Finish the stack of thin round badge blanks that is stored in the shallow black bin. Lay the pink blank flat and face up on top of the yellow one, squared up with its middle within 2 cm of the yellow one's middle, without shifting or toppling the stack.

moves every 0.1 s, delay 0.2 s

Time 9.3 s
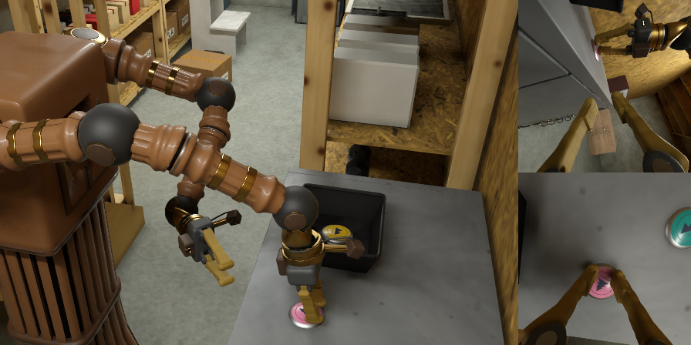C534 R528690424520598494477499403022e443606435 L488690448548500413500400500024e473650560

hold
hold
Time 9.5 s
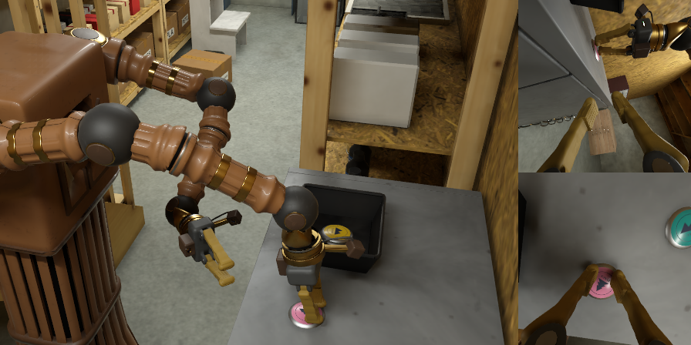C534 R528690424520598494477499403022e443605435 L488690448548500413500400500024e473650560

hold
R495502501
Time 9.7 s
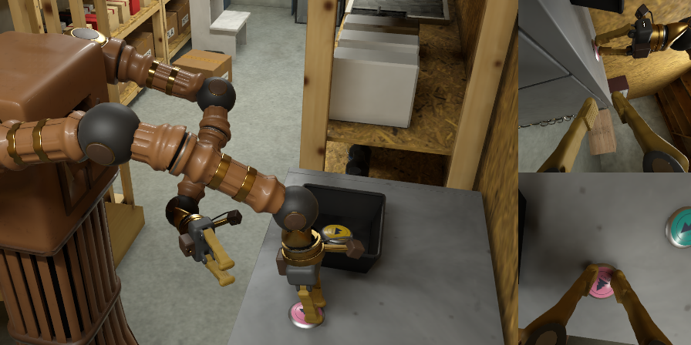C534 R528690424520598494477499403022e443605435 L488690448548500412500400500024e473650560

R494503502
R491503504
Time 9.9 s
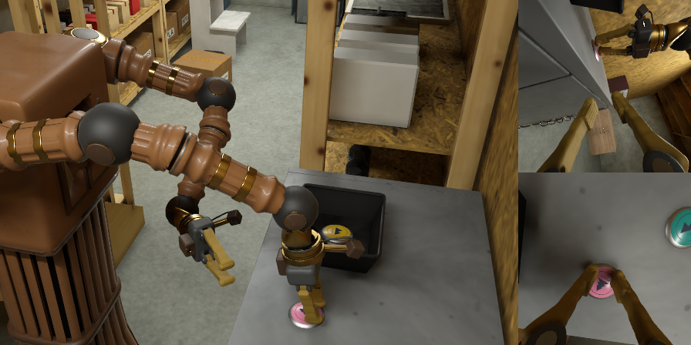C534 R528690424520598494477499403022e443605435 L488690448548500412500400500024e473650560

R485503509
R476503514
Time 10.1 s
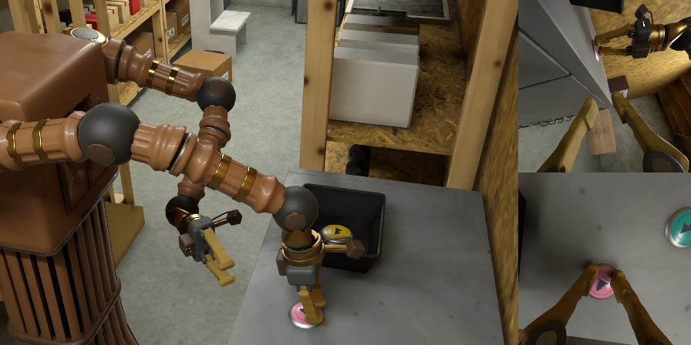C534 R528690424521598494477499403022e443605435 L488690448548500412500400500024e473650560

R469502519
R465502521
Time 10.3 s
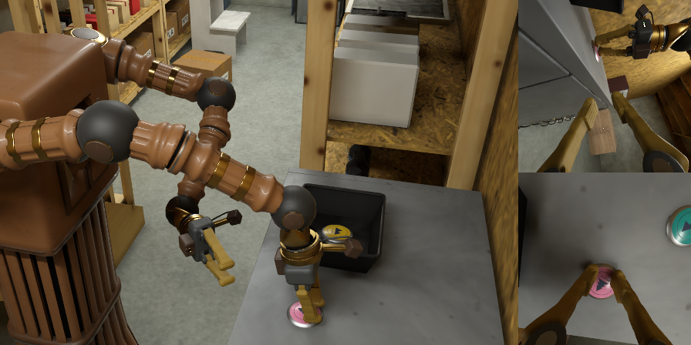C534 R526690425521598494477499403021e441601436 L488690448548500413500400500024e473650560

R464501522
R466501520
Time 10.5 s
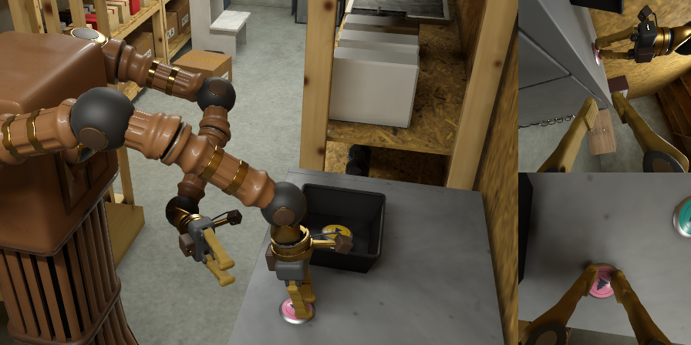C534 R522690428521598494477499403021e440598436 L488690448548500413500400500024e473650560

R470501517501501500500
R477501514
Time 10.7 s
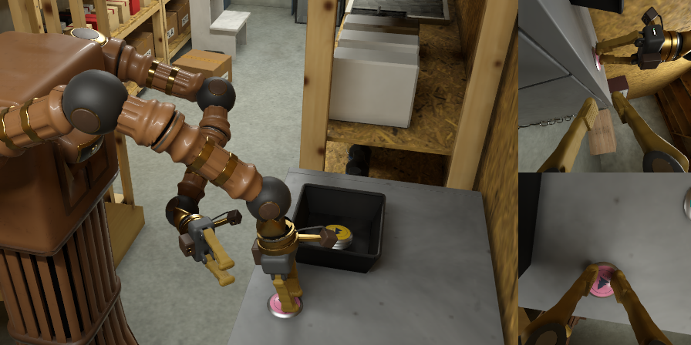C534 R517690431521598494477499403021e438592438 L488690448548500412500400500024e473650560

R483502512
R490502508
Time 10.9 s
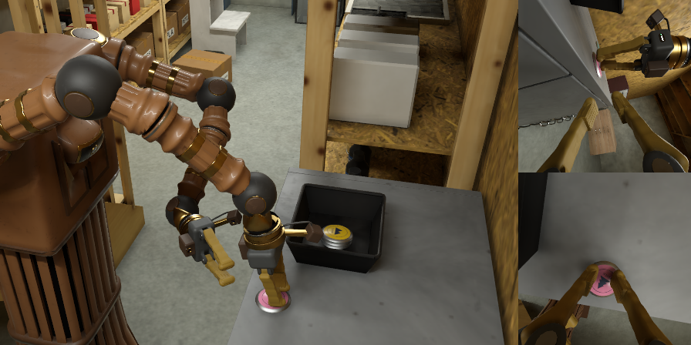C534 R510690435521598494476499403021e435587441 L488690448548500412500400500024e473650560

hold
hold
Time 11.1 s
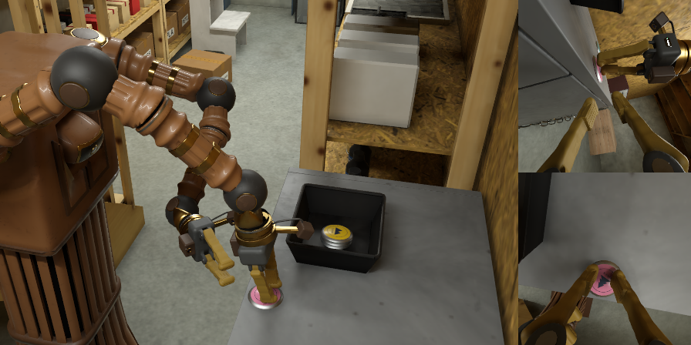C534 R508690436521598494476499403022e434586441 L488690448548500412500400500024e473650560

hold
hold
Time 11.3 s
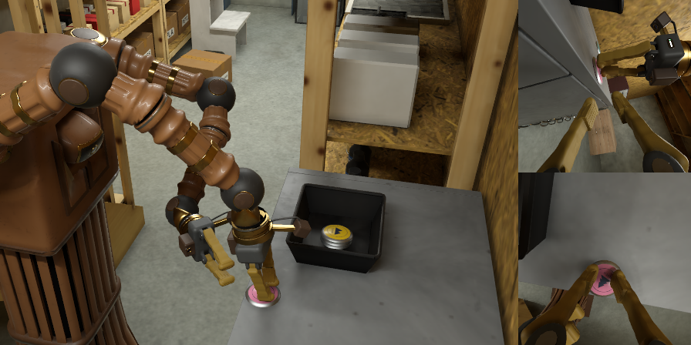C534 R508690437521598494476499403022e434585442 L488690448548500412500400500024e473650560

R492502503 L499499498
R487503505 L501500496
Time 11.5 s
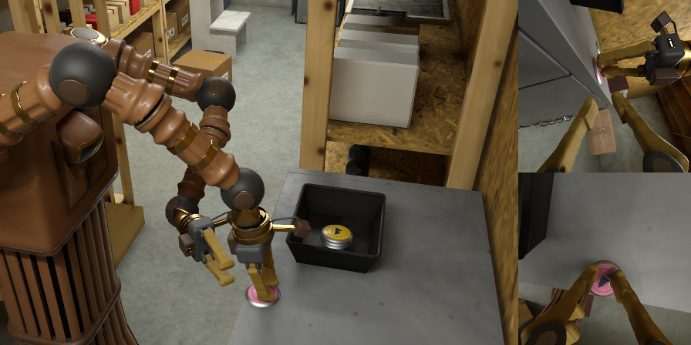C534 R508690437521598494476499403022e434585442 L488690448548500412500400500024e473650560

R483503505 L502501493
R482503504 L502501492
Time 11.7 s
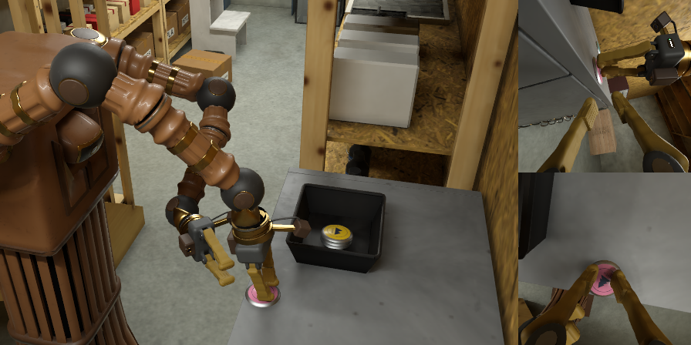C534 R507690437521598494476499403021e434584442 L489690448548500413500400500024e473651559

R485502503 L502501492
R488502503 L502501493
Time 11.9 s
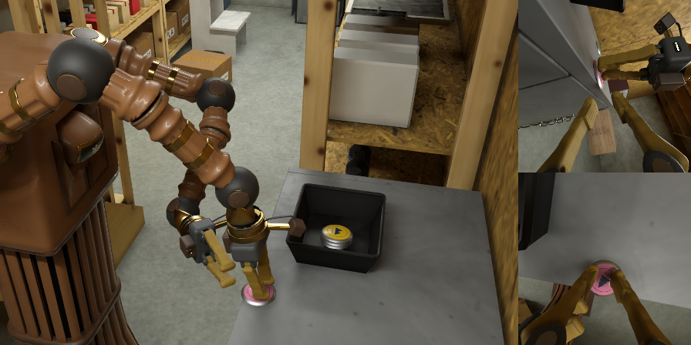C534 R504690438521598494476499403021e432583443 L489691446548500412500400500024e472651558

R492499502 L502501494
R495496502500500499540 L501500494
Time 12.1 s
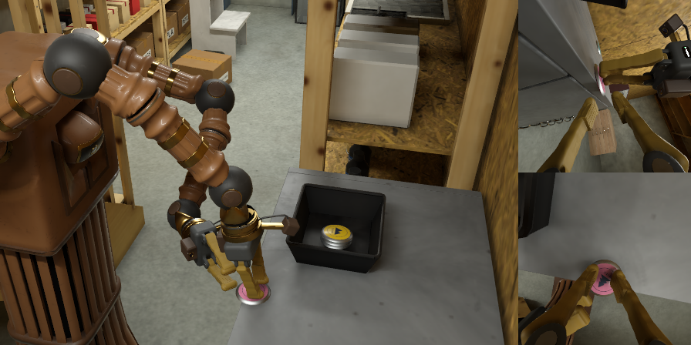C534 R502690438521598494476499403021e432582443 L490691445548500412500400500024e472651557

R497494501498500493540 L502499493
R498493500496500486540 L503498491
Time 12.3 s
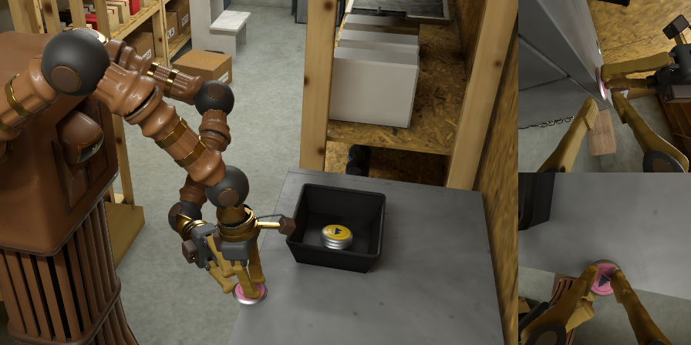C534 R501690439521598494476499403021e432581443 L490691444548500412500400500024e472651556

R498494500495500481533 L503498490
R498496500495500481500 L503498490500500500496
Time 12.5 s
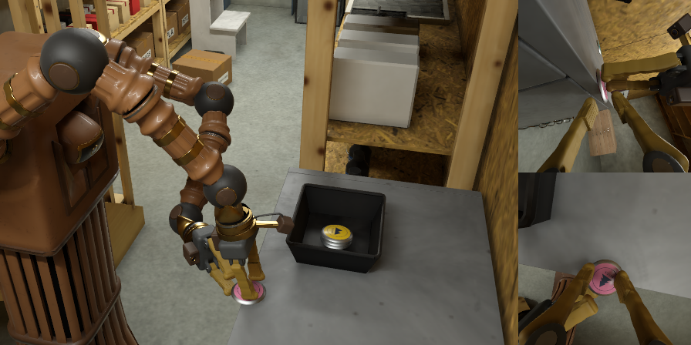C534 R501689439523597494476499403042e431580444 L491692443548500412500400500024e472652555

R498500499496500487500 L503498491
R498502500498500493500 L502498494
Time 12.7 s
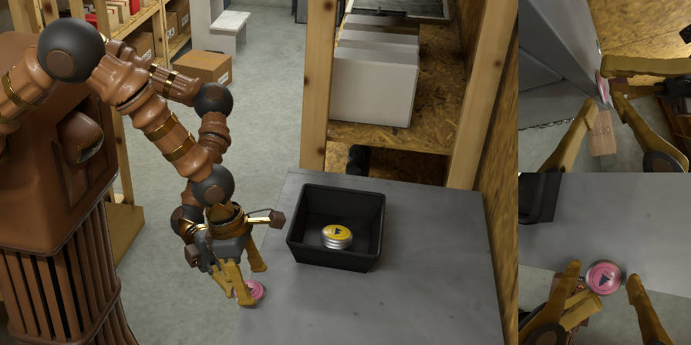C534 R501688439536593490476499403075e429576451 L492691441548500412500400500024e471652553

R498502501
L499499499
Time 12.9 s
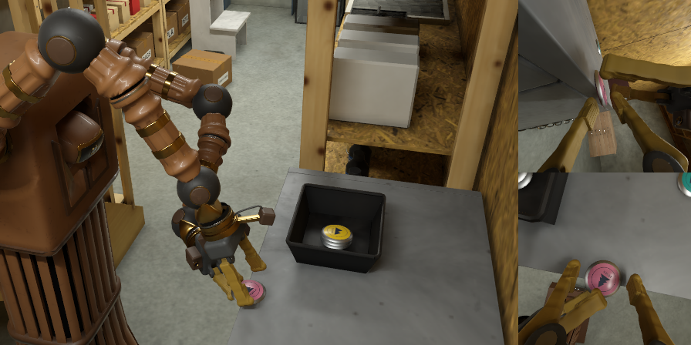C534 R500688439542590488476499403075e429576453 L493691439548500413500400500020e471652552

hold
L498499500500500500480
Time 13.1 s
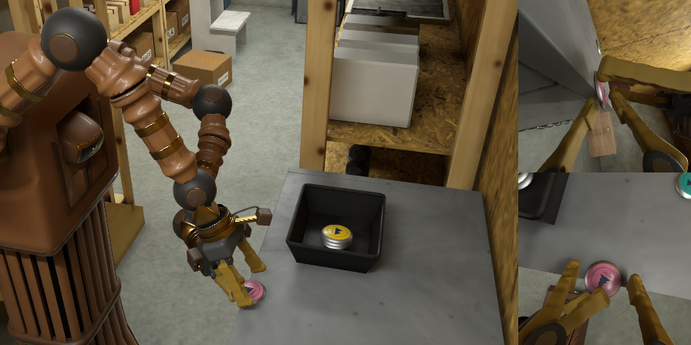C534 R500689439544589488476499403075e429577454 L493691438548500412500400500020e471652552

hold
L498498500
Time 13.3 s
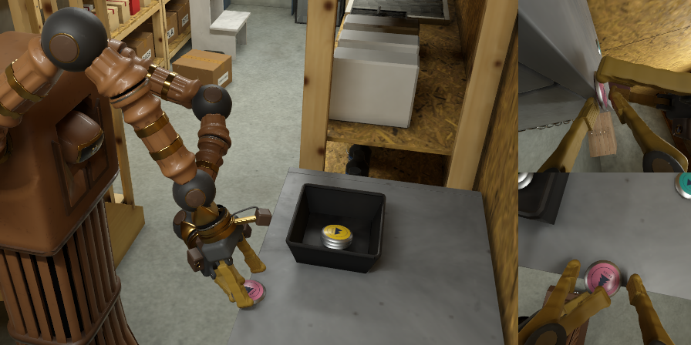C534 R500689439544589488476499403075e429577454 L493691438548500413500400500020e471652551

hold
hold
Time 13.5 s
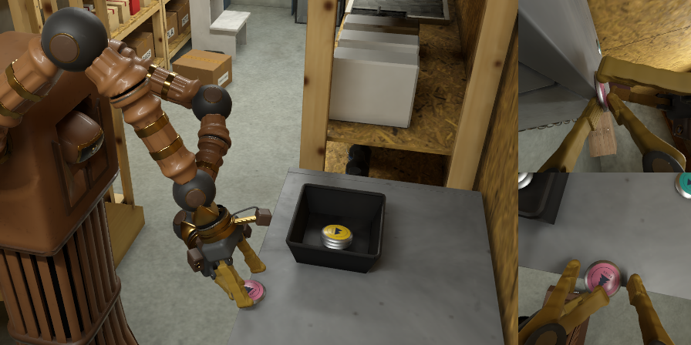C534 R500689439544589488476499403075e429577454 L493691438548501413500400500005e471652551

L498495500
L498492500
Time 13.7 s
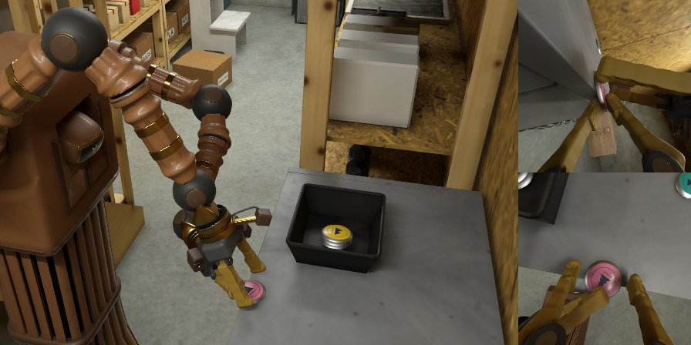C534 R500689439544589488476499403075e429577454 L493691438548501412500400500005e471651551

L498488501
L498488501
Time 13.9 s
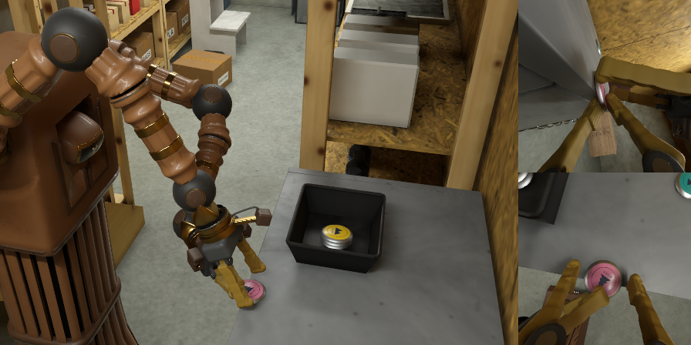C534 R500689439544589488476499403075e429577454 L493691438548501412500400500005e471651551

L498490501
hold
